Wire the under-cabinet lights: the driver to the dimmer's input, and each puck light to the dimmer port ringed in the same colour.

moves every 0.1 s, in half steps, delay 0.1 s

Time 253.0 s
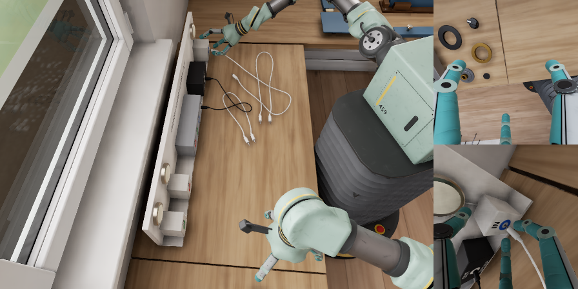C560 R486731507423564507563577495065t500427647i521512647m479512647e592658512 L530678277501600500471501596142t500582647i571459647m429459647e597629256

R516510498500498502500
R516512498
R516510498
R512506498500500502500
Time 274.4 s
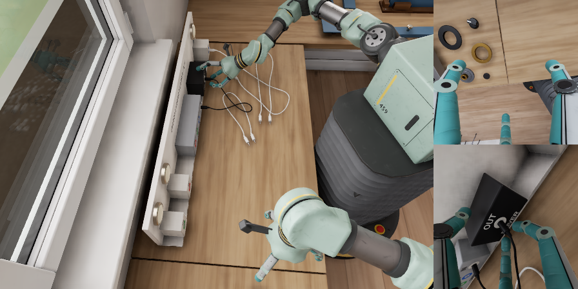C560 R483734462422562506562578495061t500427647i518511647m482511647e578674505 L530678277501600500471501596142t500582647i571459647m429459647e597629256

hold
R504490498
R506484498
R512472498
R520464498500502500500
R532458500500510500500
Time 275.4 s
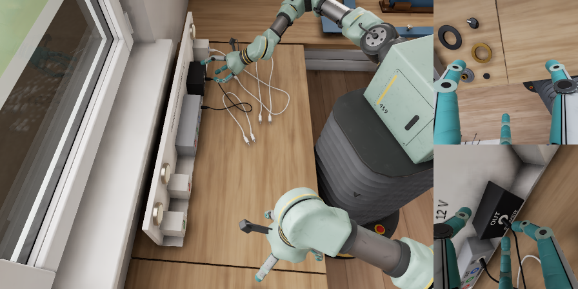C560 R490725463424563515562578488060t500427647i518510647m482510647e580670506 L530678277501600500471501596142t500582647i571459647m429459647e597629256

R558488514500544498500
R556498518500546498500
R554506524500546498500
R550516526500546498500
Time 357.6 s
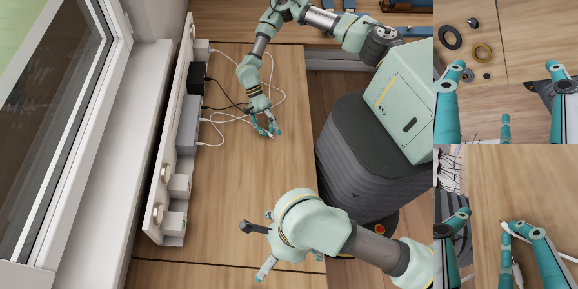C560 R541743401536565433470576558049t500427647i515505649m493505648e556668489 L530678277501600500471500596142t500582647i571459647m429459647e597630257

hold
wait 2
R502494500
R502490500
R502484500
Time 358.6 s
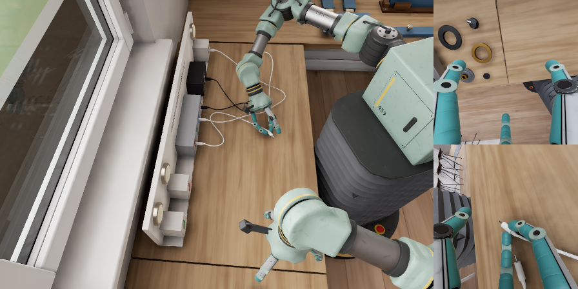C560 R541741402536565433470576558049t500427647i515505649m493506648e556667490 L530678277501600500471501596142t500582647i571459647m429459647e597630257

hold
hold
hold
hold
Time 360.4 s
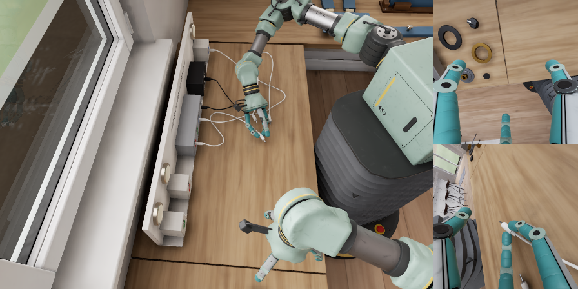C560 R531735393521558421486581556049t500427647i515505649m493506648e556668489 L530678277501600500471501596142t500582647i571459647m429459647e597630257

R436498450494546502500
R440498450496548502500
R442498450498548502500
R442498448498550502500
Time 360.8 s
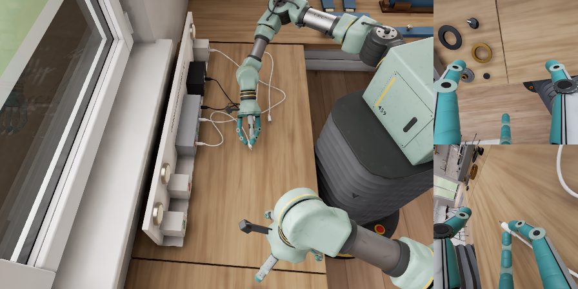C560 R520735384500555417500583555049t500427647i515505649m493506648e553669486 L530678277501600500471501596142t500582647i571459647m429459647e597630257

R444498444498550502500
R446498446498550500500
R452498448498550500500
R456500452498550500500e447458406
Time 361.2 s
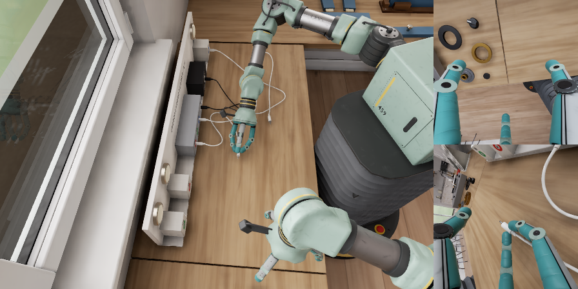C560 R510735375478554419515584552049t500427647i515505649m493506648e545663477 L530678277501600500471501596142t500582647i571459647m429459647e597630257

R462500452498552502500e455480412
R466500454500552502500e463504422
R472502454500552500500e468524430
R476502456498552500500e472538434
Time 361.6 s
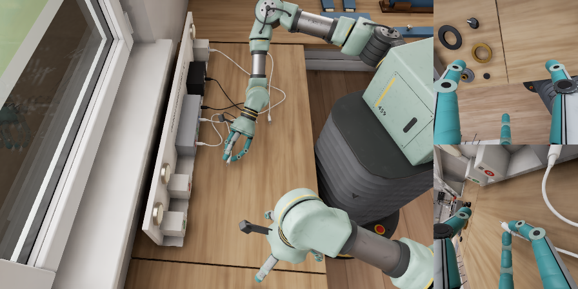C560 R503736367457553427529585544049t500427647i515505649m493506648e538658463 L530678277501600500471500596142t500582647i571459647m429459647e597630257

R480502458498552498500e476550436 Le494498502
R484500458498552498500e478556432
R486494456498552500500
R490498454498552500500
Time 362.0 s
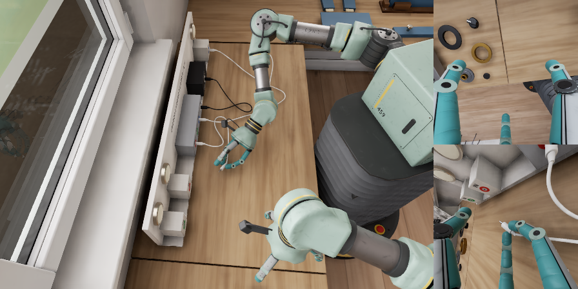C560 R498736360439553441541585534049t500427647i515505649m493507648e534664453 L530678277501600500471500596142t500582647i571459647m429459647e597629257

R490498454498552500500
R486496450498552500500
R484494450500552500500
R482494448502552498500
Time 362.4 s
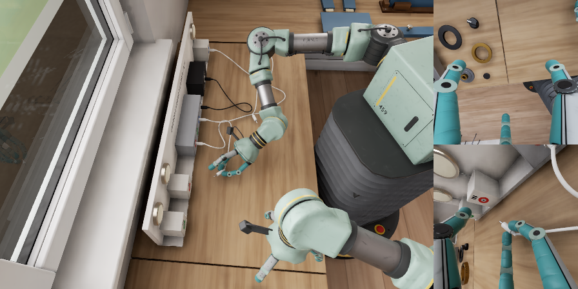C560 R496736353425553460549585520049t500427647i515505649m493507648e531671439 L530678276501600500471500596142t500582647i571459647m429459647e597629256

R480494448502552496500
R474492448504550496500e505514374
R470494448506550494500
R466492450506548492500
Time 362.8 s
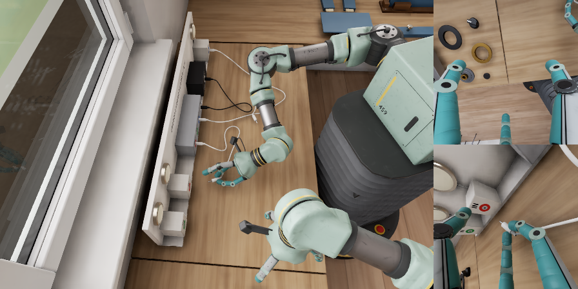C560 R491736345417555486555584504049t500427647i515505649m493507648e531676415 L530678276501600500471500596142t500582647i571459647m429459647e597629256

R462488454506548490500
R460484462504546488500
R462480470502544490500
R470480482500534492500
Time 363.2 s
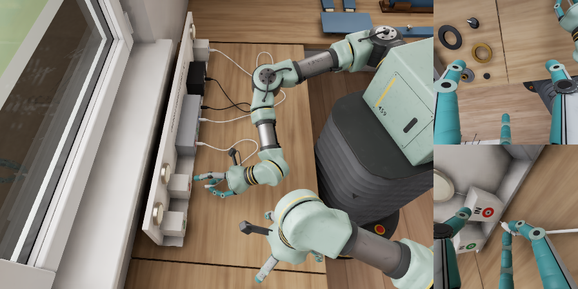C560 R485735338419559507558581494049t500427647i515505649m493507648e533676402 L530678276501600500471500596142t500582647i571459647m429459647e597629256

R480482490500524494500
hold
R496492500
hold
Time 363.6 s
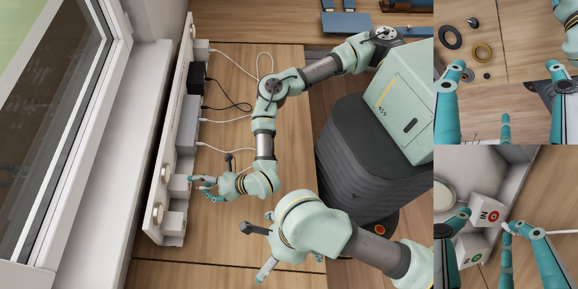C560 R481733336424562520560579485049t500427647i515505649m493507648e536675392 L530678276501600500471500596142t500582647i571459647m429459647e597629256

R500496502
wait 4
R502496504
R500496506
hold
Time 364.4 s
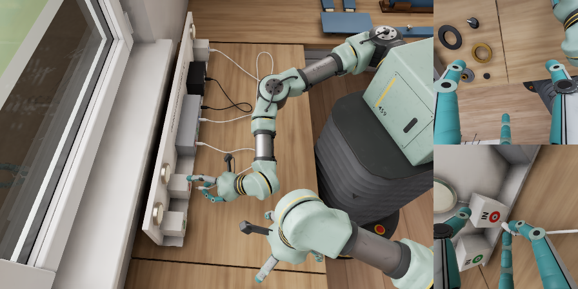C560 R481732336424562520560579484049t500427647i515505649m493507648e536675392 L530678276501600500471500596142t500582647i571459647m429459647e597629256

hold
hold
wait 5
R494496502
R486496502
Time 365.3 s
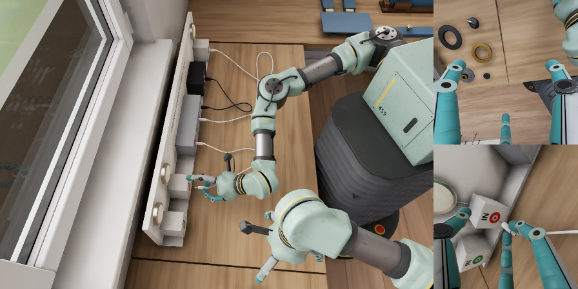C560 R480732336424562520560579484049t500427647i515505649m493507648e536675392 L530678276501600500471500596142t500582647i571459647m429459647e597629256

R482496502
R484494502
hold
hold
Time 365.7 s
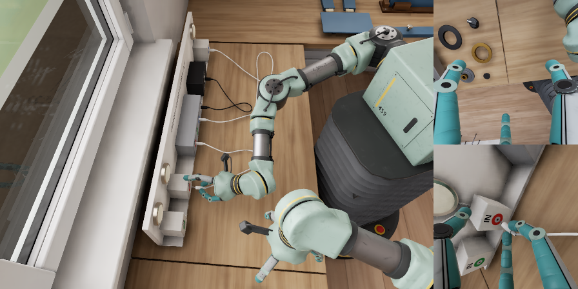C560 R477732336424562520560579484049t500427647i515505649m493507648e536675391 L530678276501600500471500596142t500582647i571459647m429459647e597629256

R500496502
hold
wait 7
R500496504500500498500
hold
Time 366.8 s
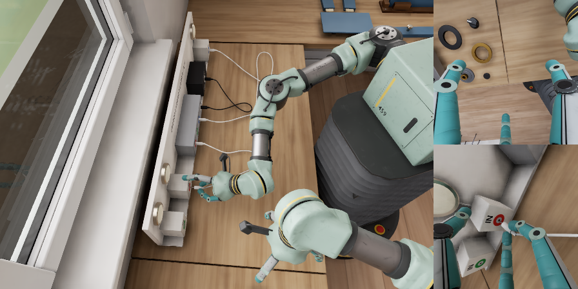C560 R477732336424562520560579484049t500427647i515505649m493507648e536675391 L530678276501600500471500596142t500582647i571459647m429459647e597629256

R496496504
R496498502498500498500
R494498502
R496498502
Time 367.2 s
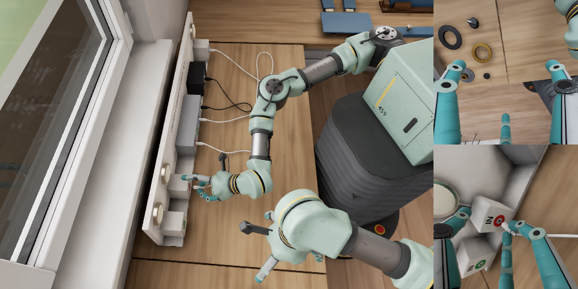C560 R476732336425563520561578484049t500427647i515505649m493507648e536675391 L530678276501600500471500596142t500582647i571459647m429459647e597629256

R496498502500500500500
R496498504
R496498504
hold
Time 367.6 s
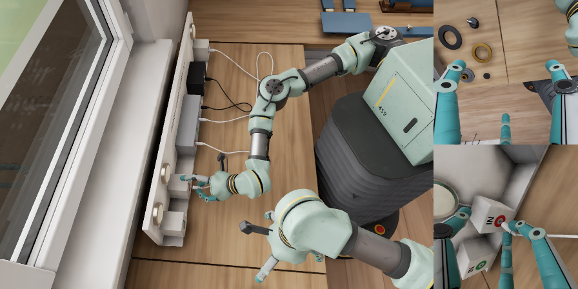C560 R475732336425563520561577484049t500427647i515505649m493507648e537675391 L530678276501600500471500596142t500582647i571459647m429459647e597629256

hold
hold
hold
hold
hold
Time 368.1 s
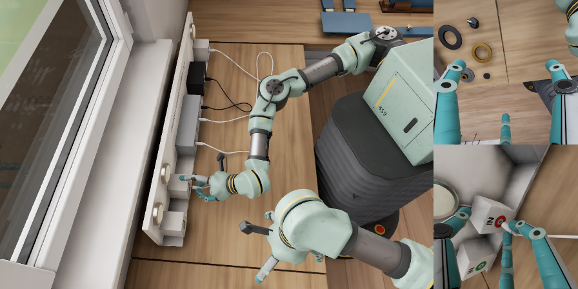C560 R475732336425563520561577484050t500427647i515506649m494507648e537675391 L530678276501600500471500596142t500582647i571459647m429459647e597629257

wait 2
R498496504
R496496504
R494494504
hold
R494494504
R494496504
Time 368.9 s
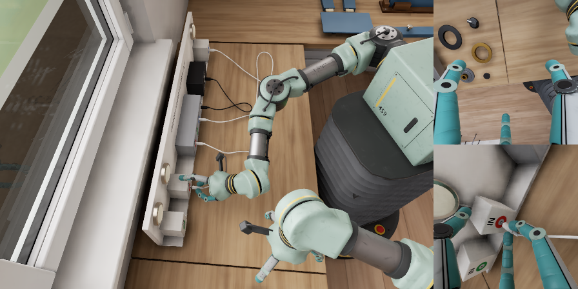C560 R474732336425563520561577484050t500427647i516506649m494509648e537675391 L530678276501600500471500596142t500582647i571459647m429459647e597629257

hold
hold
hold
hold
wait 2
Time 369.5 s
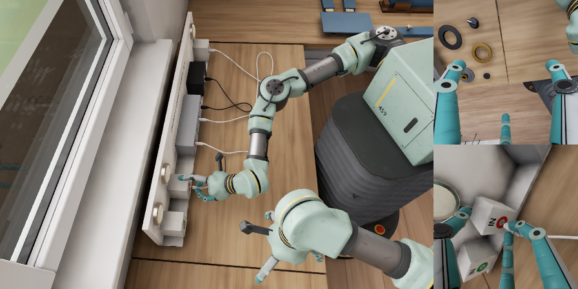C560 R474732336425563520561577484050t500427647i515505649m495509647e537675391 L530678276501600500471500596142t500582647i571459647m429459647e597629257

hold
hold
Ri502501500m493504500
Ri504502500
Ri505503500m493504499
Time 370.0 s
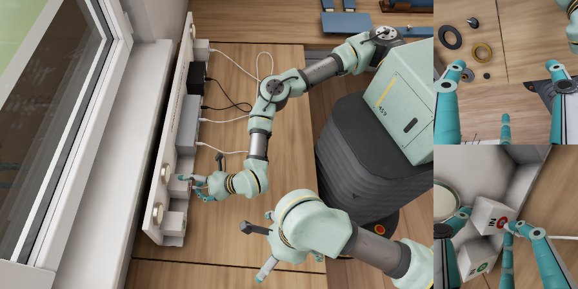C560 R474732336425563520561578484052t500427647i516506649m493510647e537675391 L530678276501600500471500596142t500582647i571459647m429459647e597629257

Ri504503501m492505500
Ri500501500m495502501
Ri499501499m496499501
R502496504i498501498m497497500
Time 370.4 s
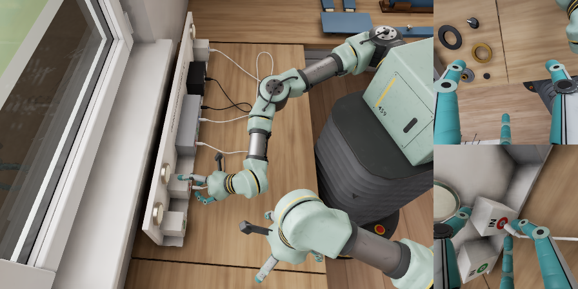C560 R473732336425563520561578484060t500427647i519508649m485514647e537675391 L530678276501600500471500596142t500582647i571459647m429459647e597629256

Ri499502498
hold
hold
Rm500499500
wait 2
R508500504500494500500
R516502504500486500500
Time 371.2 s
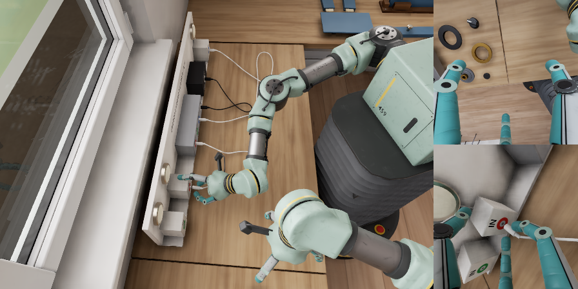C560 R473732336425563520561578484060t500427647i518510647m482511647e537675391 L530678276501600500471500596142t500582647i571459647m429459647e597629256

R520504506500482502500
R524504506500480502500
R524504506500478502500
R524506506500478500500
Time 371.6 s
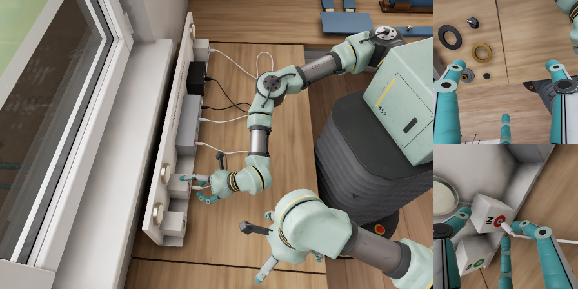C560 R476733337423562513562578490059t500427647i518510647m482511647e534675397 L530678276501600500471500596142t500582647i571459647m429459647e597629256

hold
hold
R506498504m499500500
hold
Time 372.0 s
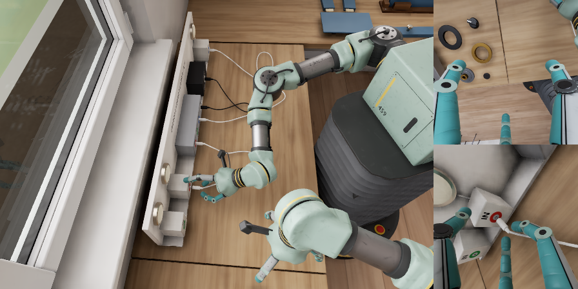C560 R478734337422562507562578495059t500427647i518510647m482511647e533675400 L530678276501600500471500596142t500582647i571459647m429459647e597629256

hold
hold
Ri492496500m508495500
Ri491495499
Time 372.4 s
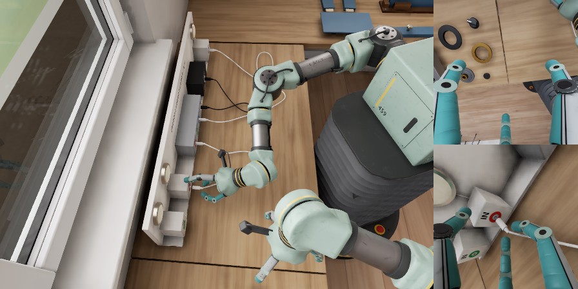C560 R479734337422562507562578495058t500427647i516509647m483510647e533675401 L530678276501600500471500596142t500582647i571459647m429459647e597629256

Ri490495498m509495499
Ri491495497m510495497
Rm508496497
Ri491495496m512493494
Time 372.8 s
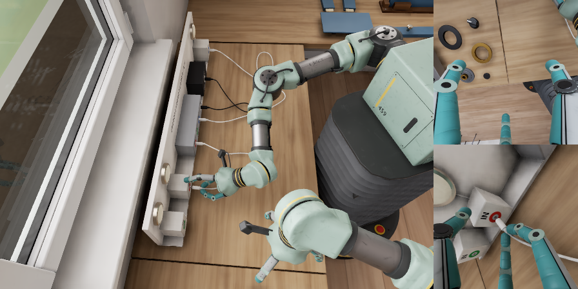C560 R479734337422563507562578495046t500427647i509505646m490505647e533675401 L530678276501600500471500596142t500582647i571459647m429459647e597629256

Ri488494494m514494493
Ri487495494m515495492
Ri485496492m517496490
Ri483498491m518498490
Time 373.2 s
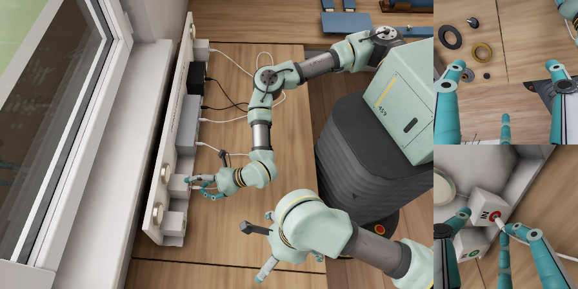C560 R479734337422563506562578495044t500427647i508502646m491502646e533675401 L530678276501600500471500596142t500582647i571459647m429459647e597629256

Ri481499490m519500490
hold
hold
R498496504
R496496506
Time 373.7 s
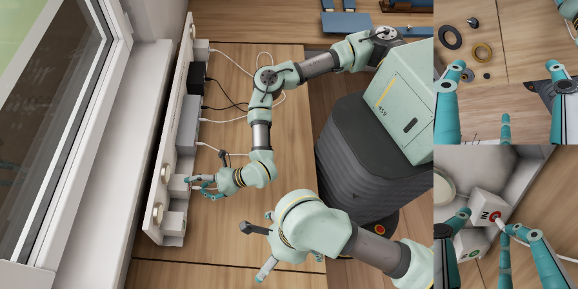C560 R479734337422563506562578495044t500427647i507503646m491503646e533675401 L530678276501600500471500596142t500582647i571459647m429459647e597629257

R494496506
R494496506
R492496506
R492496506
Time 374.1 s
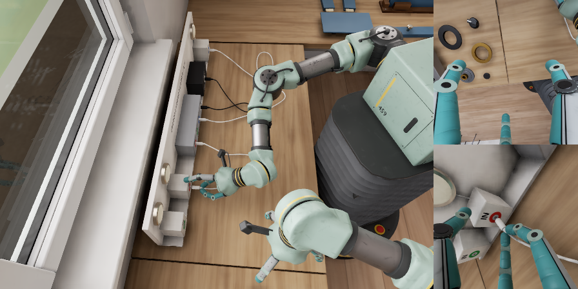C560 R479734337422563506563578495044t500427647i507504646m491504646e533675401 L530678276501600500471500596142t500582647i571459647m429459647e597629257

R492496504
R492496504
R490496504
R488496504
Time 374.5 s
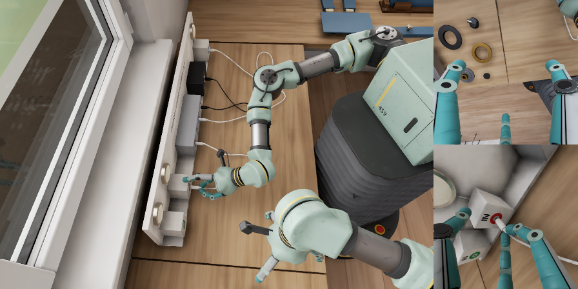C560 R478734337422563506563578495044t500427647i507504646m491505646e533675401 L530678276501600500471500596142t500582647i571459647m429459647e597629257

R488496506
R486496506
R486496506
R484498508i495495497m506495496
